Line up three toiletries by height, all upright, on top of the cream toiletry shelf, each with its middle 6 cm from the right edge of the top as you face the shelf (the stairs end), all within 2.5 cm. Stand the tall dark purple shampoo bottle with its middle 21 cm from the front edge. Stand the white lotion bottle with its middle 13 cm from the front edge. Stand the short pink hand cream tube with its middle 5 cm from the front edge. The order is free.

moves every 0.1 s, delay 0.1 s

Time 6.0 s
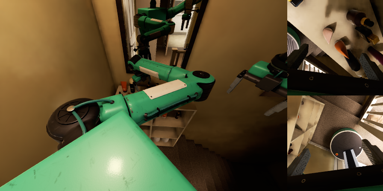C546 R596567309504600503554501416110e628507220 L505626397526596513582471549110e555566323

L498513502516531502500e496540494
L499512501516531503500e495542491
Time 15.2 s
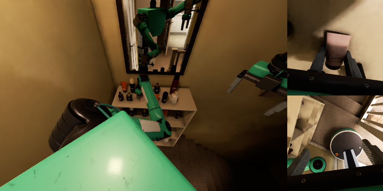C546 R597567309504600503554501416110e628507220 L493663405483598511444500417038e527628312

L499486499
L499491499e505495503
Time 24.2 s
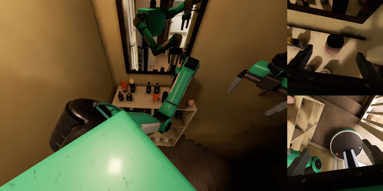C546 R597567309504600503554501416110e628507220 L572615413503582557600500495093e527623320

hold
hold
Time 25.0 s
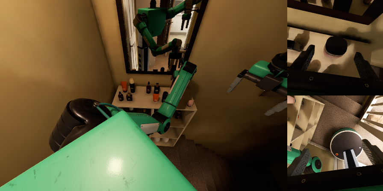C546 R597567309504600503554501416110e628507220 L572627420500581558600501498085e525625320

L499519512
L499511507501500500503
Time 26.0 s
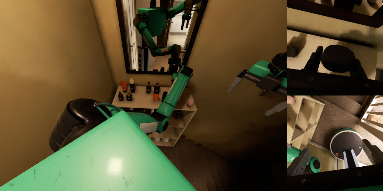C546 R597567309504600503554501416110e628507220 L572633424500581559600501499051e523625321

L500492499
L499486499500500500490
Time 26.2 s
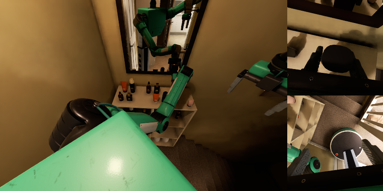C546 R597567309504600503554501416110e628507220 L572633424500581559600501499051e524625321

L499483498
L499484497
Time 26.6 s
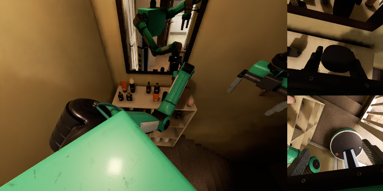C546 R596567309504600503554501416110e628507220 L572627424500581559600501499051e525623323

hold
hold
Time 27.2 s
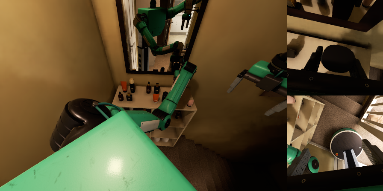C546 R596567309504600503554501416110e628507220 L579627425500581558600501498051e528619324

L547497505501503499500
L549498504500503500500
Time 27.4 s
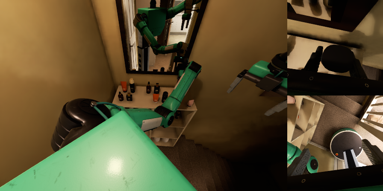C546 R596567309504600503554501416110e628507220 L589628426502581559600500496051e532613326

L541503503500502500500e515466516
L529510502500502500500
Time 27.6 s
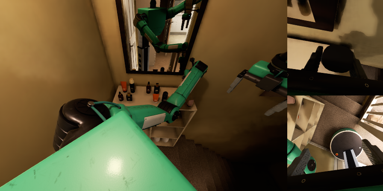C546 R596567309504600503554501416110e628507220 L599629427502581559600501495051e535606329

L514512500
L503509498
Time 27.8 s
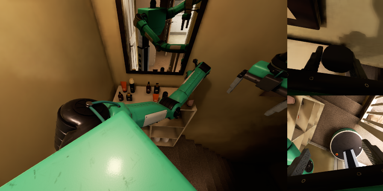C546 R596567309504600503554501416110e628507219 L603632428503581559600501494051e536603330

L499504498
hold
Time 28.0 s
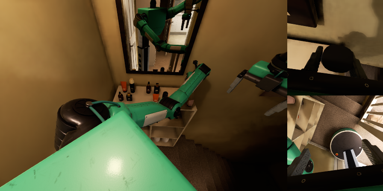C546 R596567309504600503554501416110e628507219 L603634428503581559600501494051e536604330

hold
hold
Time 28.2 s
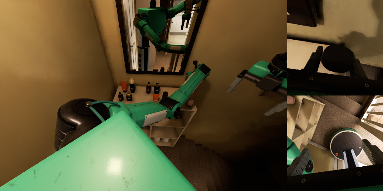C546 R596567309504600503554501416110e628507220 L603634428503581559600501494051e536604330

hold
L498497498
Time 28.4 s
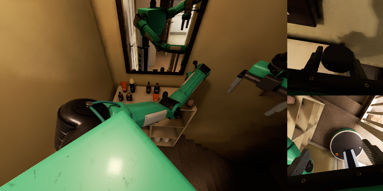C546 R596567309504600503554501416110e628507220 L603634428503581559600501494051e536604330

hold
L498498498
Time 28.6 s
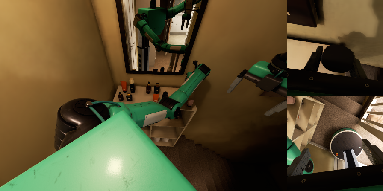C546 R596567309504600503554501416110e628507220 L603634428503581559600501494051e536604330

hold
hold
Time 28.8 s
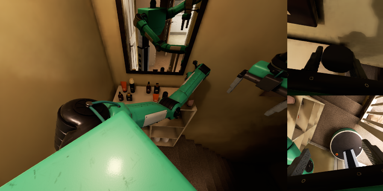C546 R596567309504600503554501416110e628507220 L603634428503581559600501494051e536604330

L499498498500500499524
hold
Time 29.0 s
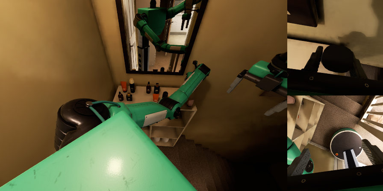C546 R596567309504600503554501416110e628507220 L603634428503581559600500494051e536604330

hold
hold
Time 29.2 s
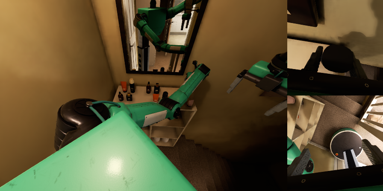C546 R596567309504600503554501416110e628507220 L603634428504581559600500494051e536605330

L499498499
hold
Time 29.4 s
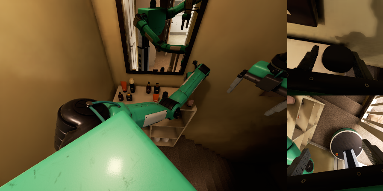C546 R596567309504600503554501416110e628507220 L603633428504581559600500494075e536604330

L498499498
L498495495
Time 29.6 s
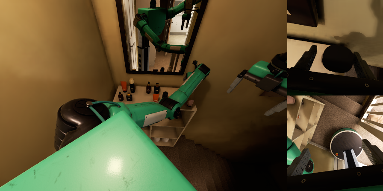C546 R596567309504600503554501416110e628507220 L603633428504581559600500494075e536605330

L498489491
L498479484
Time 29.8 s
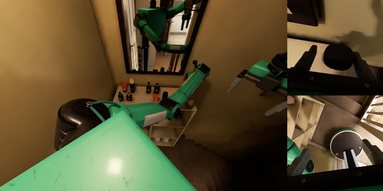C546 R596567309504600503554501416110e628507220 L603631426504581559600500493075e536605328

L496473477500498500505
L489476470500493500500
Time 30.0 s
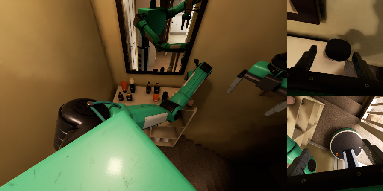C546 R596567309504600503554501416110e628507220 L602626422503581559600500494080e537607325

L481485466500487500500e502513481
L478496469500484500500e499514483
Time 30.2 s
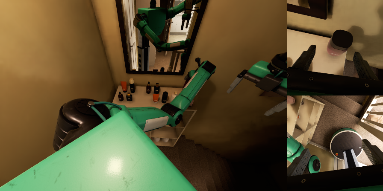C546 R596567309504600503554501416110e628507220 L598622414498581559600500504080e538611320

L477505475500483500503e499512485
L476510477500482501500e499511485
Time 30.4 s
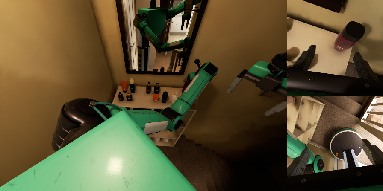C546 R596567309504600503554501416110e628507220 L593623409491581558599499516083e537614316

L476510476500482501500e498511485
L476509476500483500500
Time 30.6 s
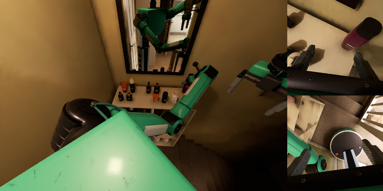C546 R597567309504600503554501416110e628507220 L588625403483581556596500529083e537617312

L476509476500483500505
L476510475500482500500
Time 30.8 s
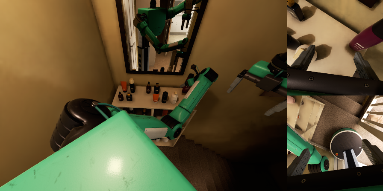C546 R596567309504600503554501416110e628507220 L583627398476581554591500541088e536620308

L478510476500483500500e497508488
L479509479500484500500e493509495
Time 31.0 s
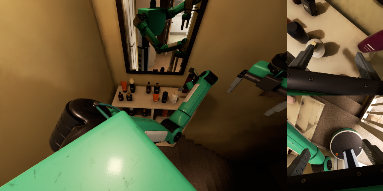C546 R596567309504600503554501416110e628507220 L578630393470581550585499553088e535622305

L481508481500486500500e491509500
L486505486500490500500e494506501
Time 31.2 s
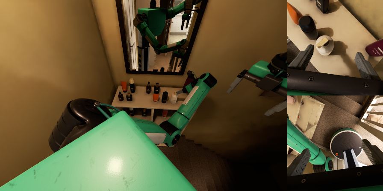C546 R597567309504600503554501416110e628507220 L574632389464581547579499562088e533625304

L491503492500494500506
L496501496
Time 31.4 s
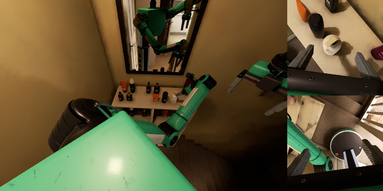C546 R597567309504600503554501416110e628507220 L573632387462581545576499565092e532626303

L498500498
L499499499500500500497
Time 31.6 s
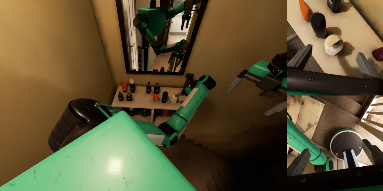C546 R597567309504600503554501416110e628507220 L572633387462581545575499566094e532626303

hold
hold
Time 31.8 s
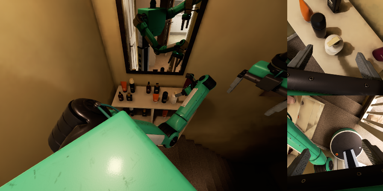C546 R597567309504600503554501416110e628507220 L572633387462581545575499566091e532626303

hold
hold
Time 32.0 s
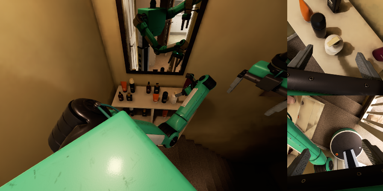C546 R597567309504600503554501416110e628507220 L572633387462581545575499566091e532626303

hold
hold
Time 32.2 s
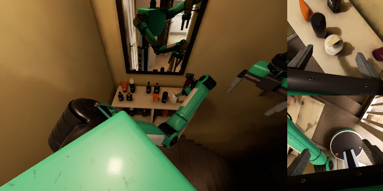C546 R597567309504600503554501416110e628507220 L572633387462581545575499566091e532626303

L499499500
hold
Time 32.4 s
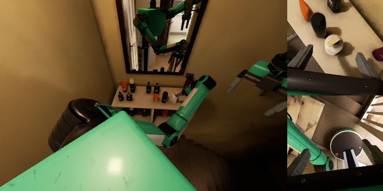C546 R597567309504600503554501416110e628507220 L572633387462581545575499566091e532626303

hold
hold
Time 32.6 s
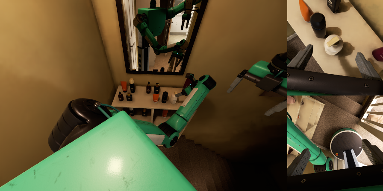C546 R597567309504600503554501416110e628507220 L572633387462581545575499566091e532626303

L497504502500500500503
L495511504499499500491
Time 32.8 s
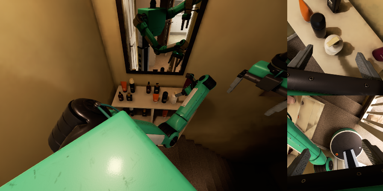C546 R597567309504600503554501416110e628507220 L572633388462581545575499566094e532626304

L491522507
L488530511500500501489
